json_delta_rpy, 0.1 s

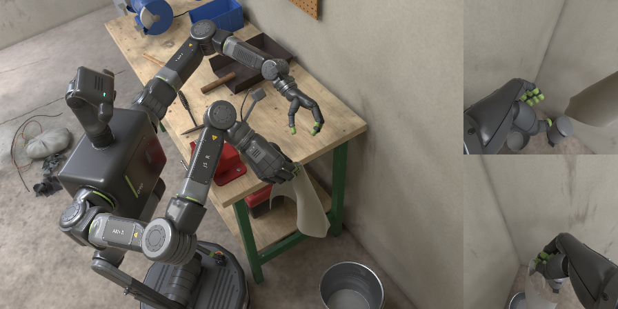R 550 -15 1325, 50 33 -80, 60 -80 4, 0, tips 15 39 125, 19 52 126, 5 50 126, -12 47 122, -28 49 110. L 522 246 1173, 6 -82 -57, -100 -7 0, 44, tips 15 -17 124, 21 -76 125, 4 -76 125, -13 -76 121, -28 -79 109. Camera 710 -629 2144, -30 58 -76, 95 28 -16

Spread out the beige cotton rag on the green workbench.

{"right": {"position": {"x": 2.1, "y": -5.1, "z": -0.7}, "rotation": {"roll": 0.7, "pitch": 0.4, "yaw": -4.6}}}
